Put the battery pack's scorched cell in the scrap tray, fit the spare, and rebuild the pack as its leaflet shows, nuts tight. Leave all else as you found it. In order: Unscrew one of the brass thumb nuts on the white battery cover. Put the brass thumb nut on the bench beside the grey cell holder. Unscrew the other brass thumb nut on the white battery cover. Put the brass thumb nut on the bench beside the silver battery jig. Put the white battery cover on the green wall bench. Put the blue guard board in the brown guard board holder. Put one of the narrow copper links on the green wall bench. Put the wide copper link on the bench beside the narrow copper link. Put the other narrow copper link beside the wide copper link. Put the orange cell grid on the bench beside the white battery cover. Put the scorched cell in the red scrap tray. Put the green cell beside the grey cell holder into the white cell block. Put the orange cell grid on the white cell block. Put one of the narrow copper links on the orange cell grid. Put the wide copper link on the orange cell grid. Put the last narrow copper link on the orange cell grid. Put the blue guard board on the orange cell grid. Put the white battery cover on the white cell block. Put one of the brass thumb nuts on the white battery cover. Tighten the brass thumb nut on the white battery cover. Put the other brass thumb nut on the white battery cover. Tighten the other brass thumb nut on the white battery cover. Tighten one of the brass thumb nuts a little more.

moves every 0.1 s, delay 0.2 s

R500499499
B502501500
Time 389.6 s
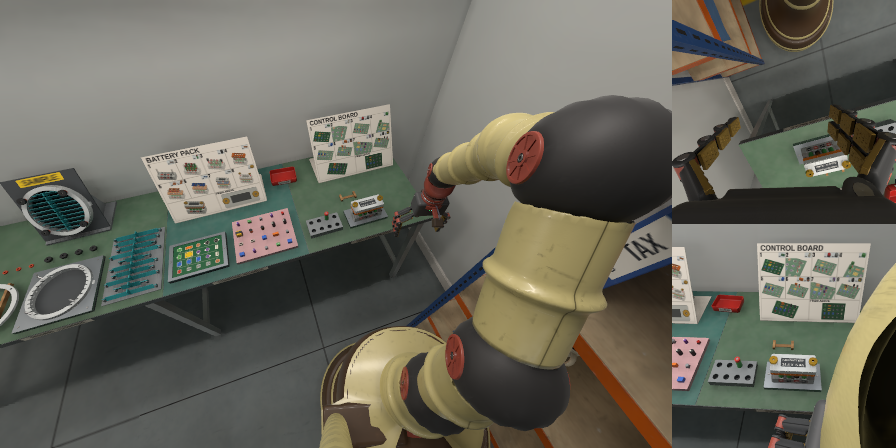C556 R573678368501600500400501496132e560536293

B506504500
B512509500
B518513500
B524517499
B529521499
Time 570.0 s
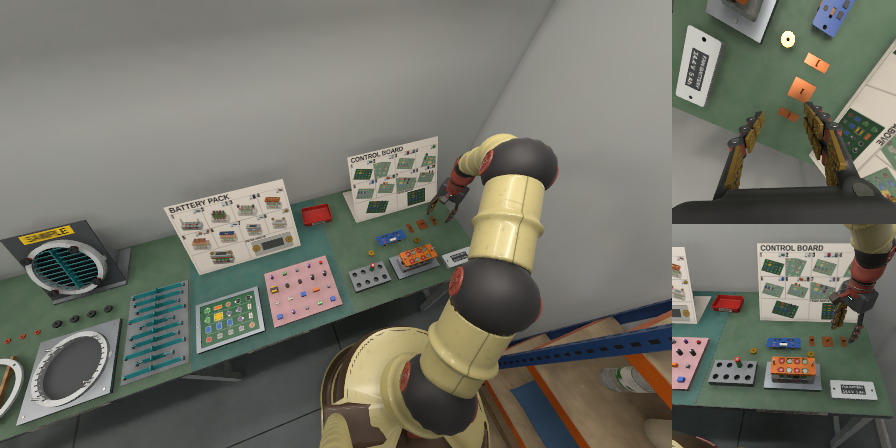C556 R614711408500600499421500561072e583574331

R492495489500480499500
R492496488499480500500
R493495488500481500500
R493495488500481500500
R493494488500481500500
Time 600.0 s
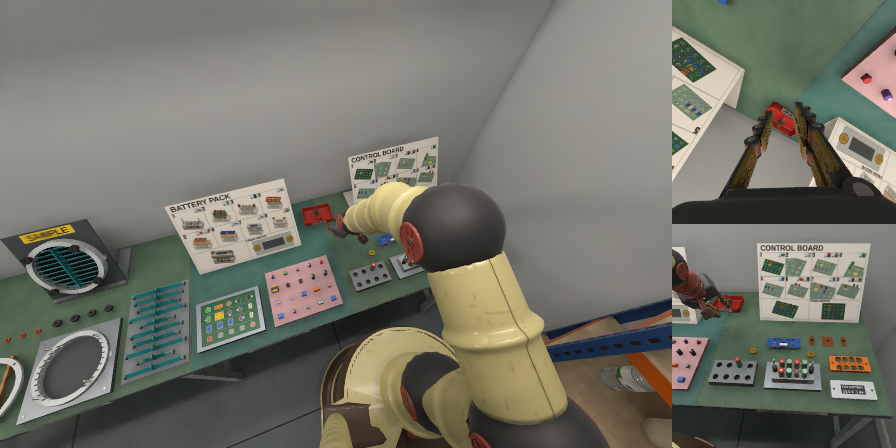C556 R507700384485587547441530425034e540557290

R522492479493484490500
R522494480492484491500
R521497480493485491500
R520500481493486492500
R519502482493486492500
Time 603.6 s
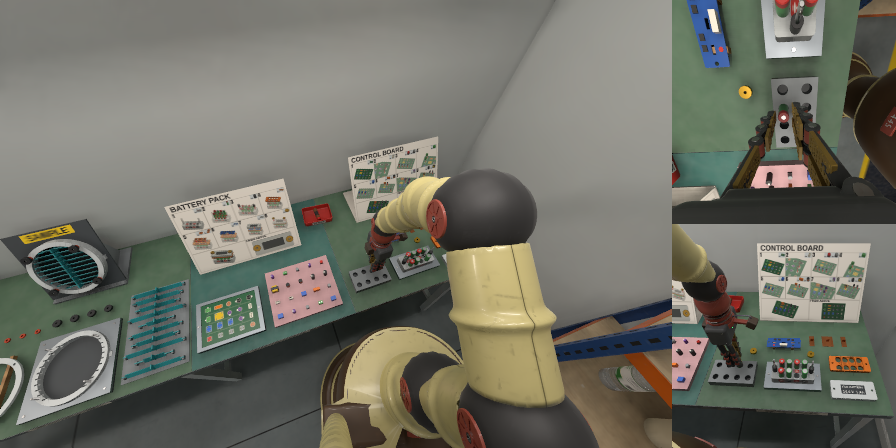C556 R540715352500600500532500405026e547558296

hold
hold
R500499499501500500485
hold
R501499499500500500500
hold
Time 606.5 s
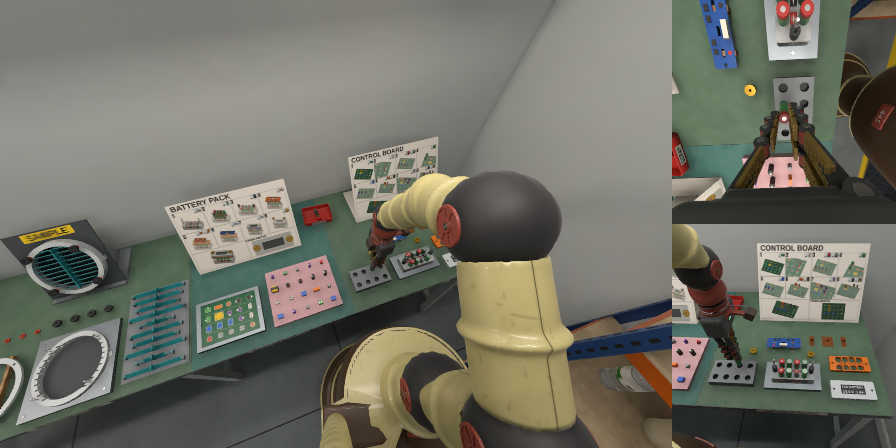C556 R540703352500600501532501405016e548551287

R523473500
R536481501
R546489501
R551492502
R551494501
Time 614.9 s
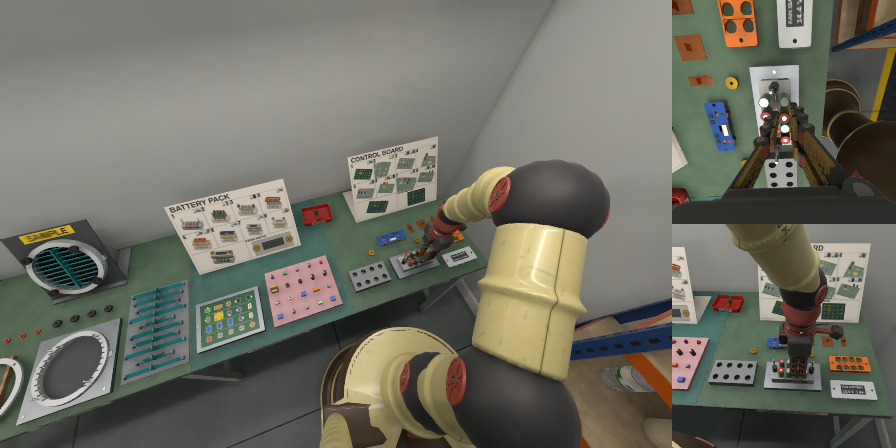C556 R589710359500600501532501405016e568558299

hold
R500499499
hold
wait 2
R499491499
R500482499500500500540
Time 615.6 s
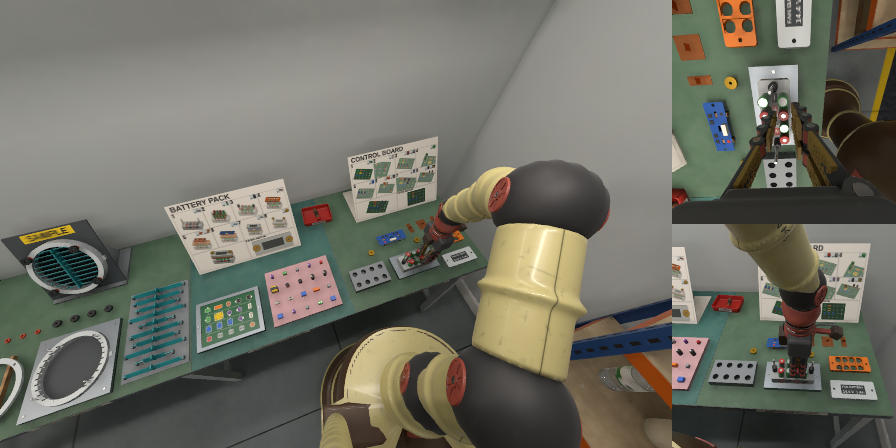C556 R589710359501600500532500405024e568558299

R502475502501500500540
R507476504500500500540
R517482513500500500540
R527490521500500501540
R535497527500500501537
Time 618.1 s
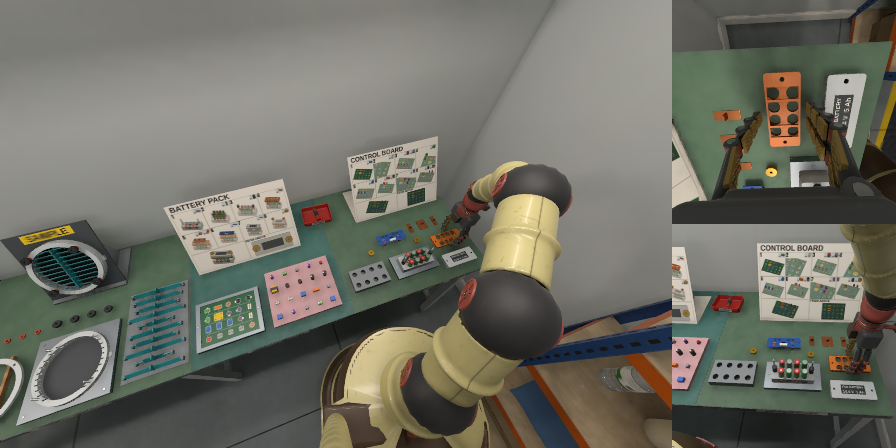C556 R626724391500600501532501405072e590582324

R499503499
R499505499
R499505500
R499504499
R499503499
R499502499
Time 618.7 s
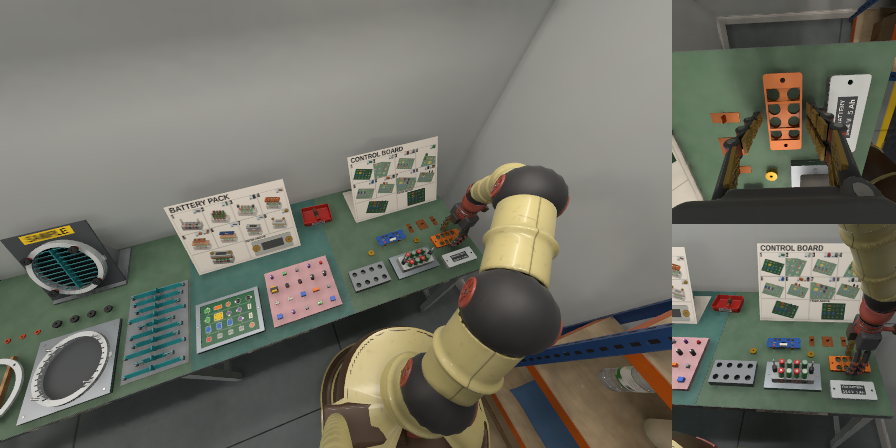C556 R625727391500600501532501405072e591584325

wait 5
R499498499500500500476
hold
hold
hold
hold
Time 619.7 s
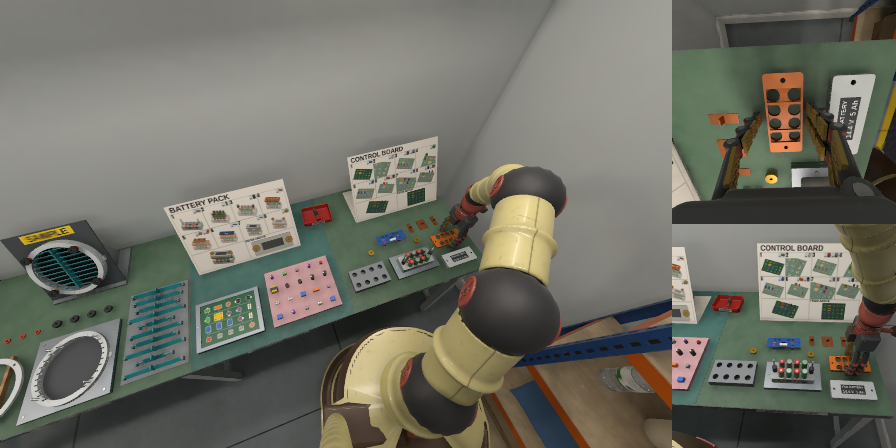C556 R625728391500600501532501405072e591585325

hold
hold
hold
hold
hold
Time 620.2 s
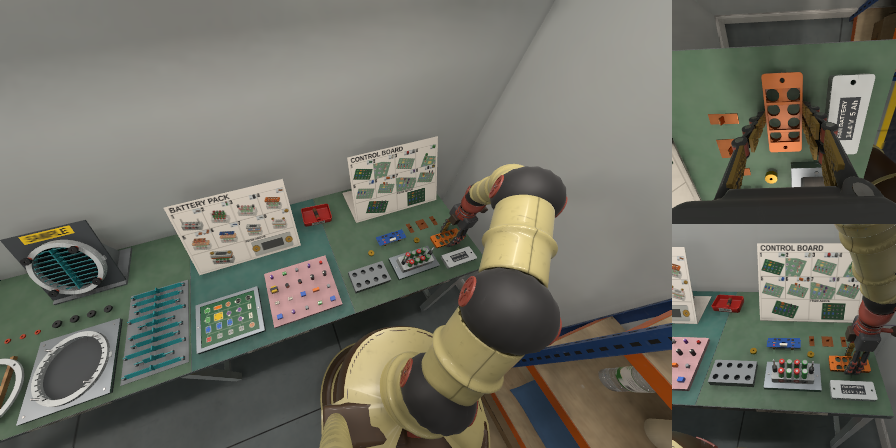C556 R625728391500600501532501405057e591585325

hold
hold
R499495498
R499491498
R499486498
R498481498
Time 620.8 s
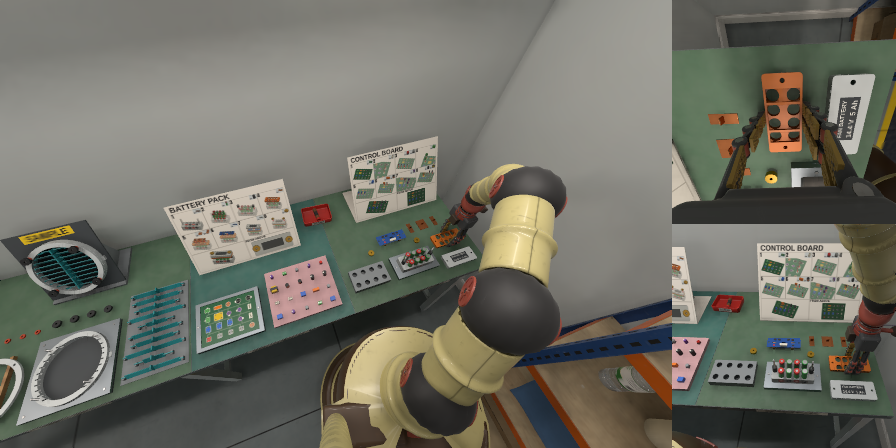C556 R625728390500600501532501405057e591584325

R497472496
R496463494
R494456490
R490456487
R484463485
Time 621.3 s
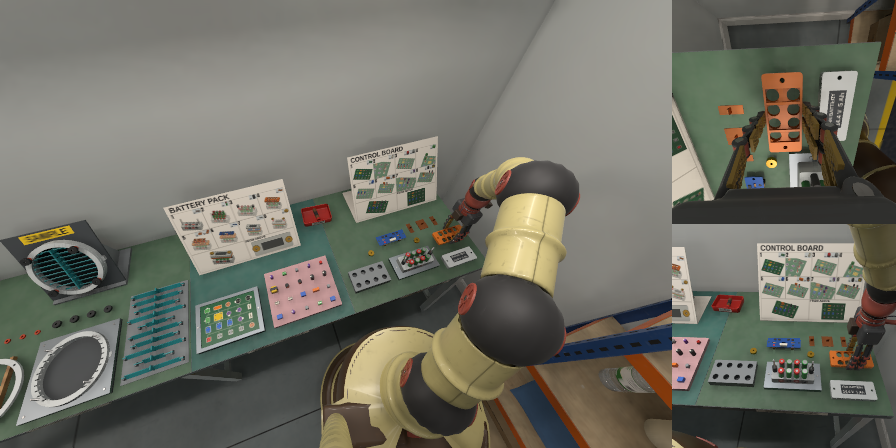C556 R624715389500600502532501405057e587574318

R479472482
R474480480
R471484479
R468488478
R466492478
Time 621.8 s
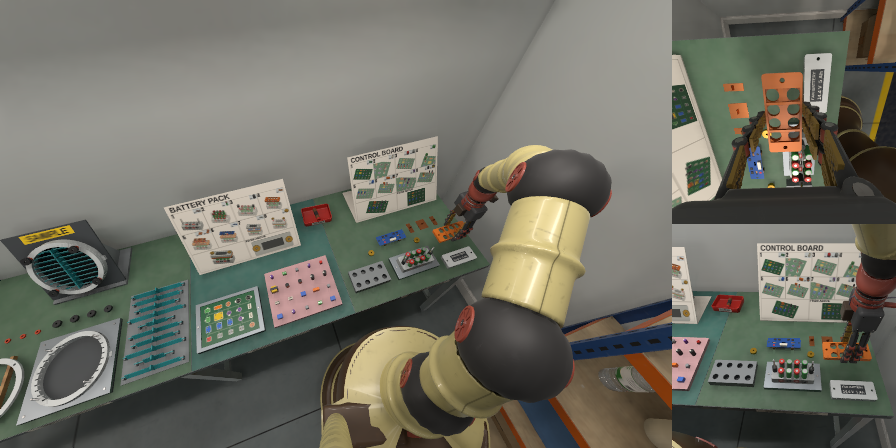C556 R615700381500600501532501405057e579561309

R465496479
R465497479
R464498479
R464499479
R467499480
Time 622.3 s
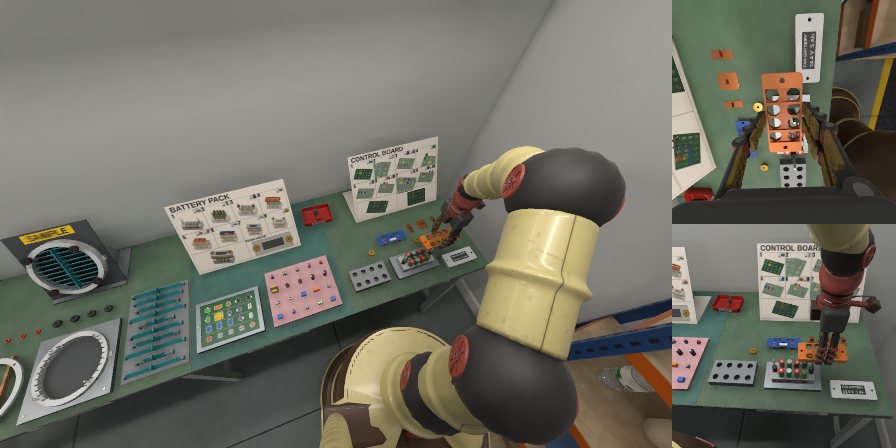C556 R599698371501600501532501405057e570555300

R471500483
R480501488
R489503492
R496504497
R499505498
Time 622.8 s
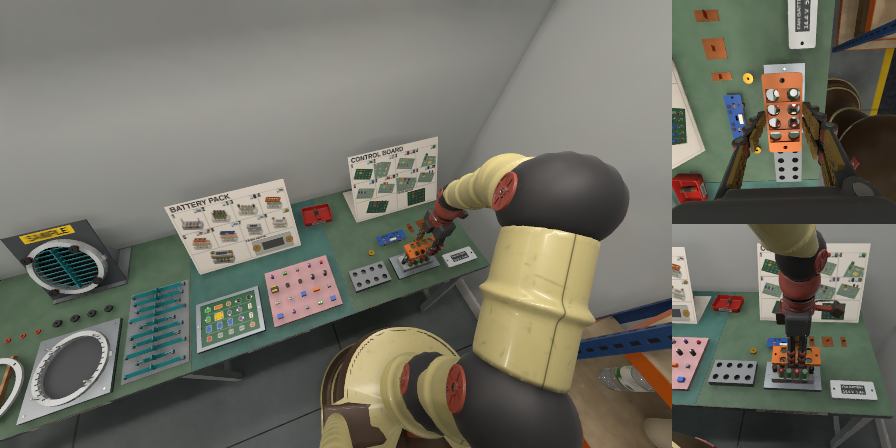C556 R585699363501600501532501405057e565552296

R500504498
hold
R499499498
hold
hold
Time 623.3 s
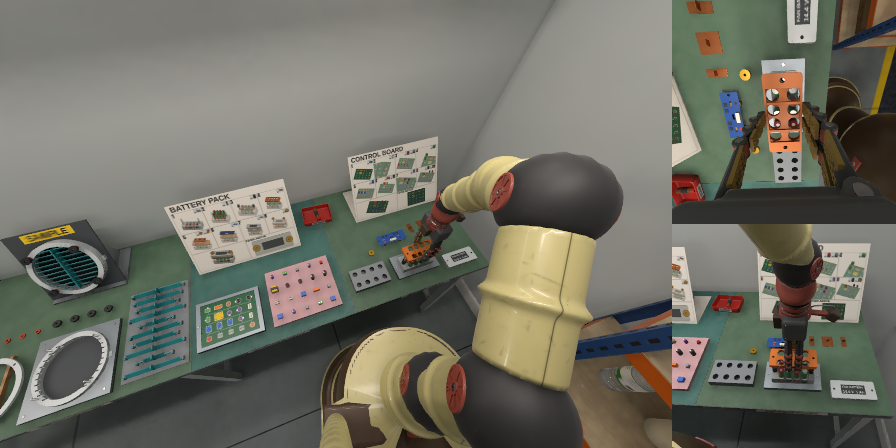C556 R584701362500600501532501405057e565553296

hold
R501499499
R501500498500501500500
R501501497
R500501497
R500501498
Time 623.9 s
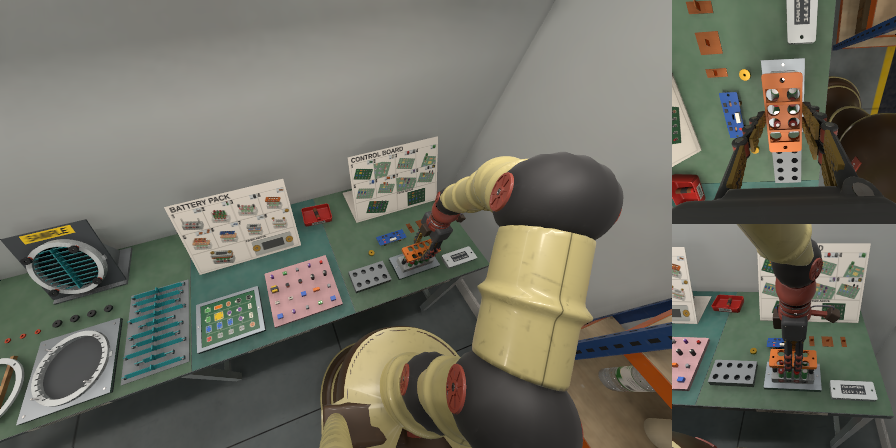C556 R584701362500600501531501405057e565553297

R500501499
R500502499
R500503498
R500504498
R500506499
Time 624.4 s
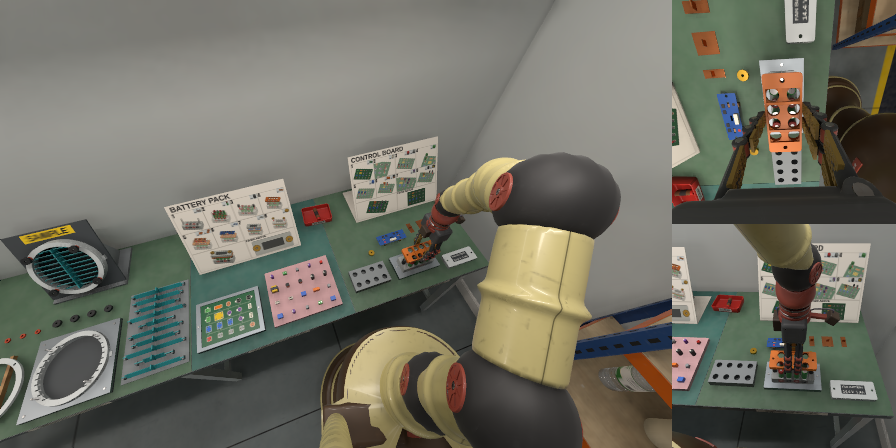C556 R584703362500600501531501405057e566554298

R499507499
R499507499
R500506499
R500505498
R500503498
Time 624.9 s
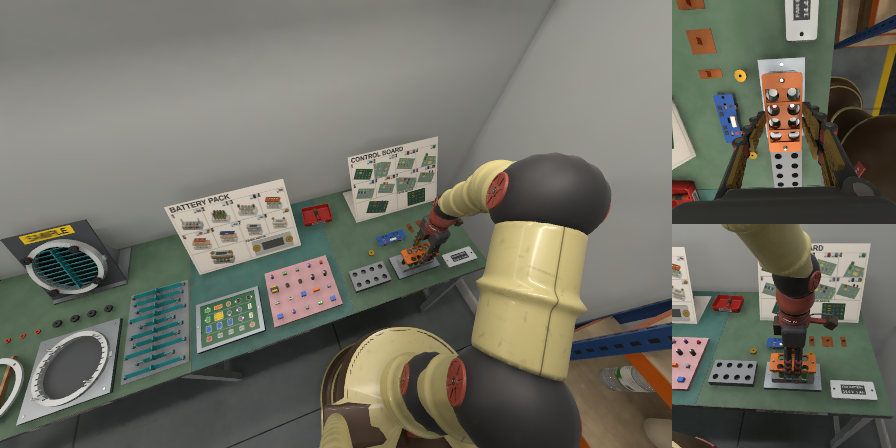C556 R584707361500600501531501405057e566556300

hold
hold
hold
R499500499
R499501499
R499501499
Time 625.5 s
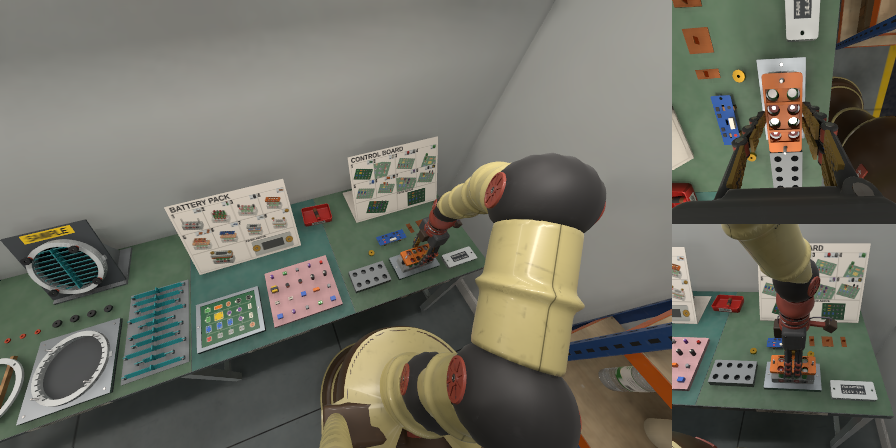C556 R584708361500600501531501405057e566557300

R500501499
R500502498
R499502498
R499501499
R499501499
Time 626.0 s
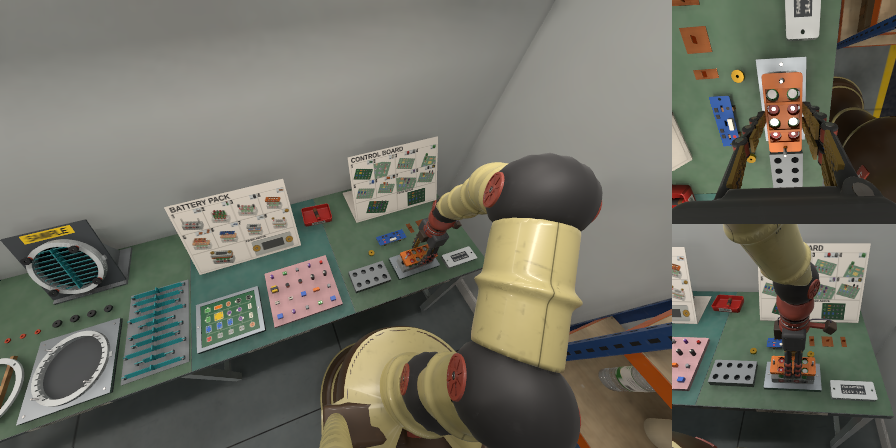C556 R584710361500600501531501405057e567557301

R499501499
R499501499
R500500499
R500500499
hold
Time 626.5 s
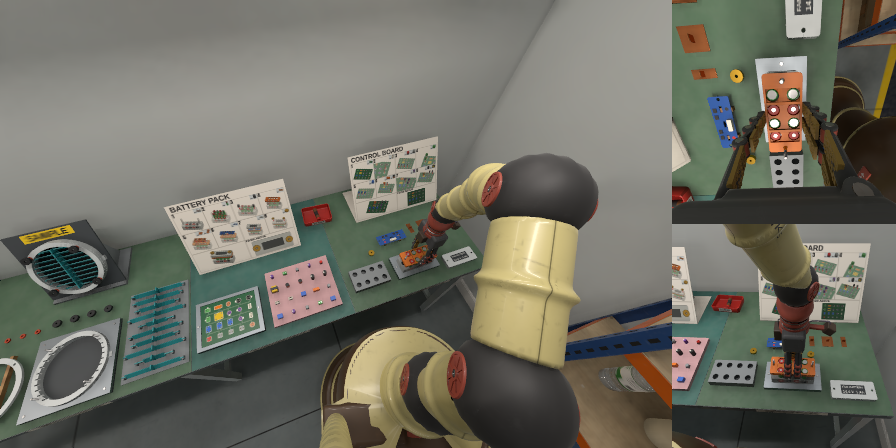C556 R584711362500600501531501405057e567558302

hold
R500499499
R500499499500500500514
R500499499500500500513
hold
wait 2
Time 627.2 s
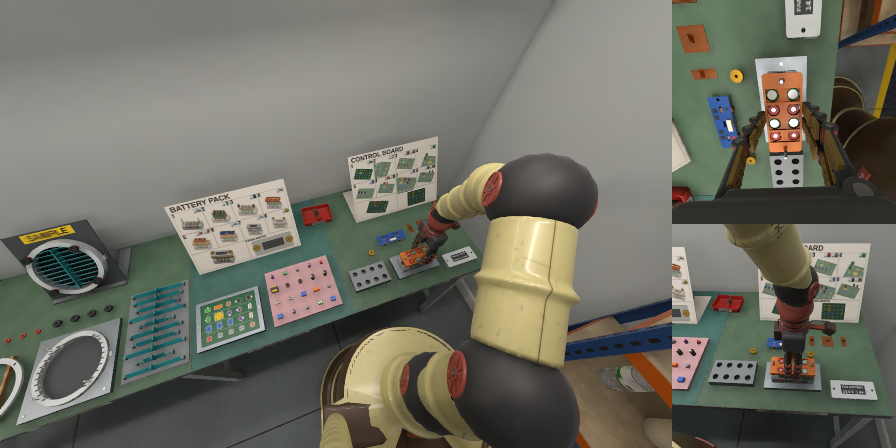C556 R584711361500600500531500405062e567558302

hold
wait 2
R500491499
R499484500
R500480500
R500481499
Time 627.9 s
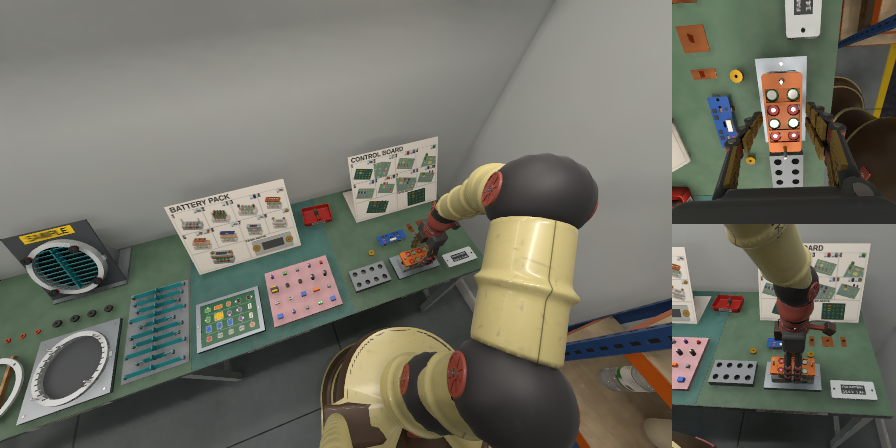C556 R584710361500600501531501405070e566557300

R501482503
R501485510500500500460
R502491522500500500460
R504495535500500500460
R507498545
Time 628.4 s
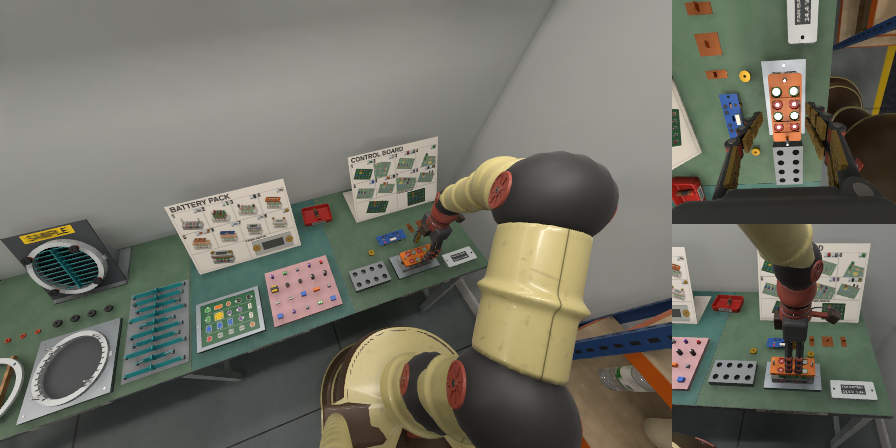C556 R585701365500600501531501405070e566554300

R509501548
R509504547501499500460
R507507544501499500460
R504514539501500500464
R502520535
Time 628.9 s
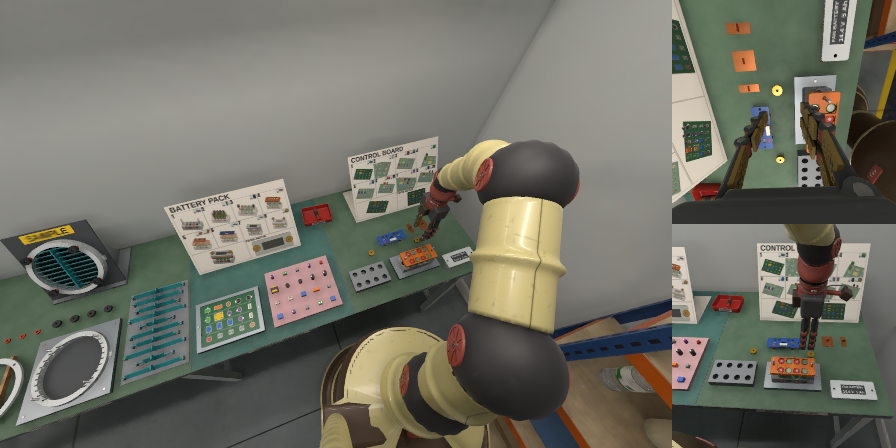C556 R588702387500600500532500405045e569563315

R500526529
R500527526
R500526517
R500523509
R500520502
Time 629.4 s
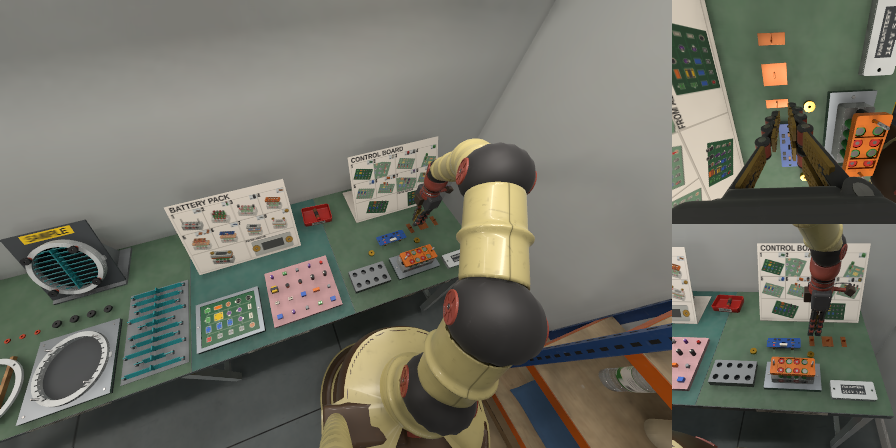C556 R589715403500600499531499405013e571577329

R500517499
R500511498
R500506498
Re498509498
hold
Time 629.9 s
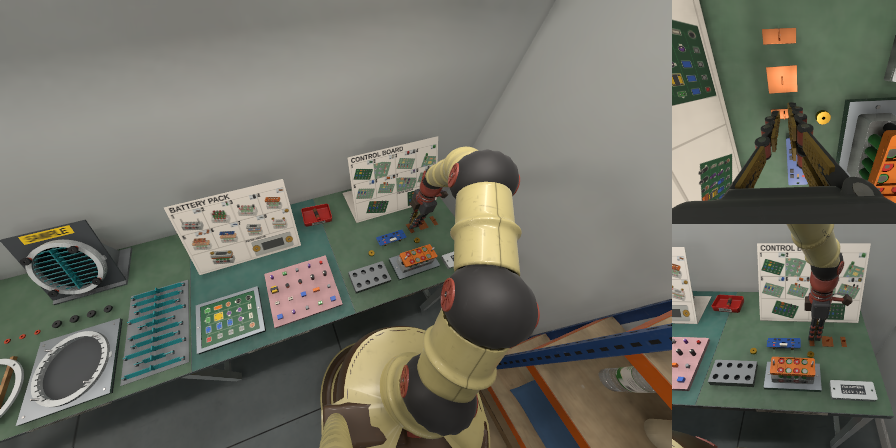C556 R589724405500600500531500405013e572582332

hold
hold
hold
R499500499
R499502499
R499504498
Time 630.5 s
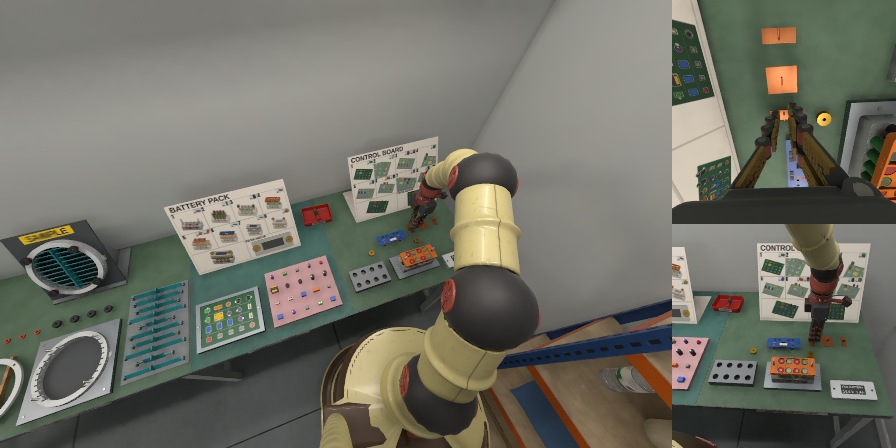C556 R589724405500600500531500405013e572583331

R499505498
R499505499
R499504499
hold
R500500499
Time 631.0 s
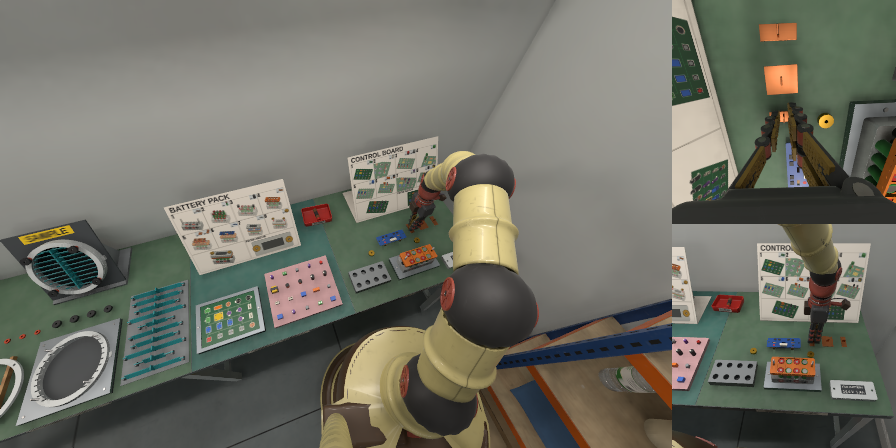C556 R589728405500600500531500405013e572584332

hold
hold
hold
R499498498501500500487
hold
hold
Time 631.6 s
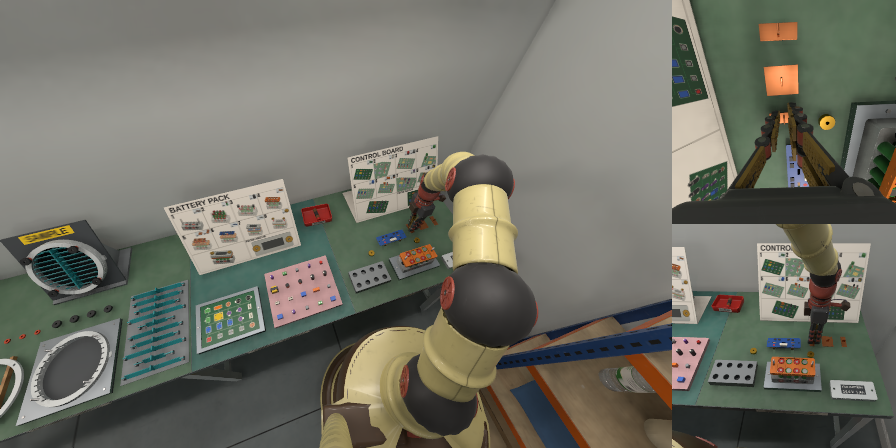C556 R589728405500600501531501405013e572585332

R500498500
hold
hold
hold
hold
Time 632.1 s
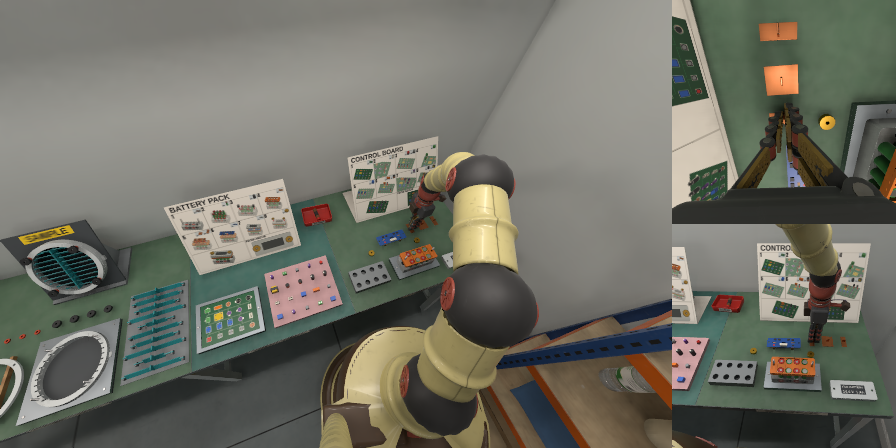C556 R589728405500600501531501405002e572585332

hold
hold
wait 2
R500497499
R500495499
R500493499
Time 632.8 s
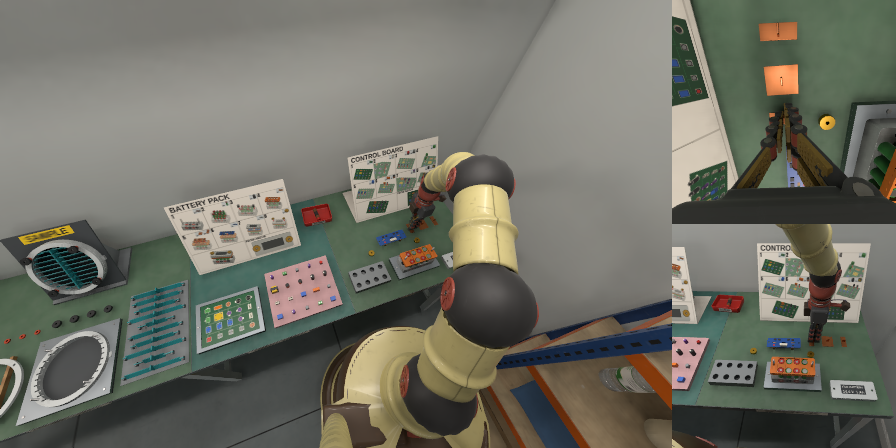C556 R589728405500600501531501405001e572584332

R500491499
R500486499
R500482499
R499478498
R498476495
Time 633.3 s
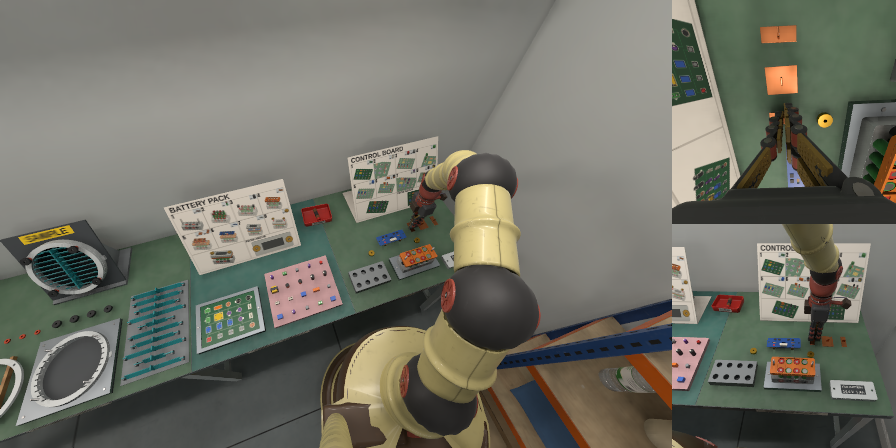C556 R589724404500600501531501405001e572581330

R498473491
R497471487499500500500
R496469483
R493470479
R489474470
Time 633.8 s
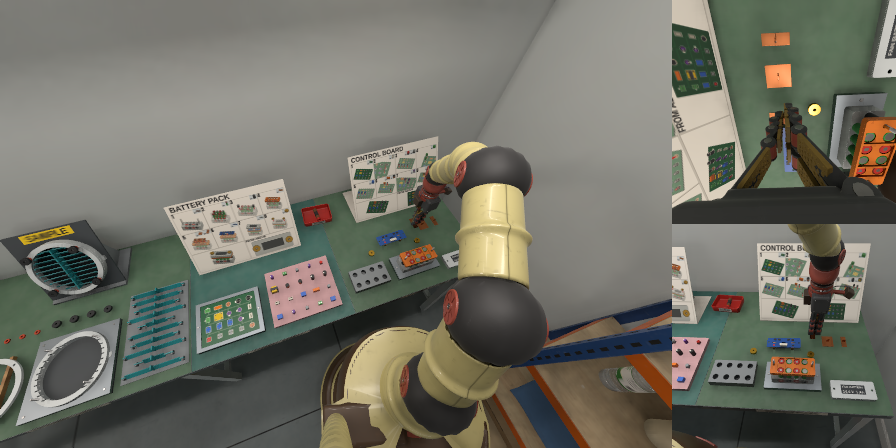C556 R589712401500600501531501405001e570571323

R484479462
R482483456
R482486453
R485491452
R488496452
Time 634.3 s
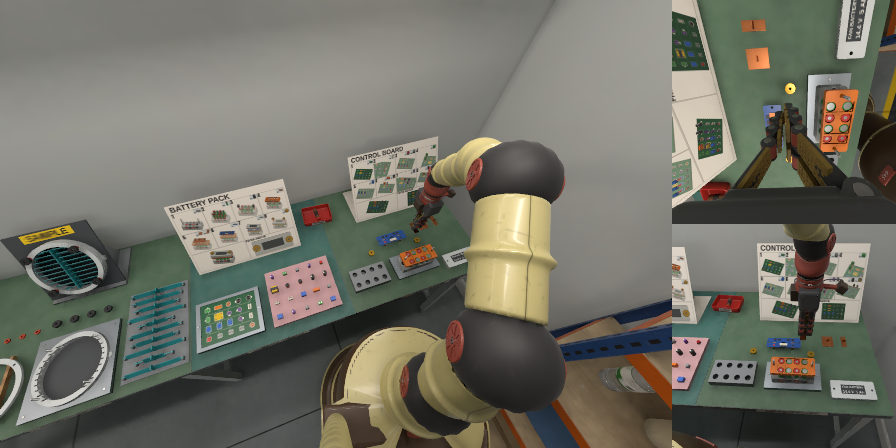C556 R582701384500600502531501405001e565558308

R492501455
R494504460
R497506471
R498508482
R499509491
